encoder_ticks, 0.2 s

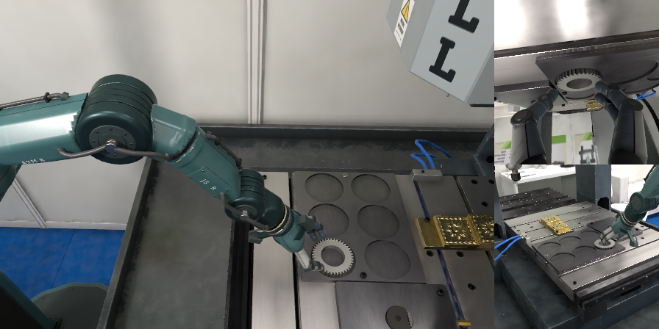R joints 3 -7 70 74 3 -2 -86, 735 28 257, 62 4 -79, 3 100 7, 50, tips 0 -33 122, 10 32 123, -10 32 123. Torso joints 776. Camera 615 -370 929, -3 68 -73, 100 3 -1
2087,1965,2850,2885,2080,2020,1071,50,0,-33,122,10,32,123,-10,32,123,776

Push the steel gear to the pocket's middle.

2075,1980,2740,2969,2075,2081,1073,50,0,-33,122,10,31,123,-10,32,123,776
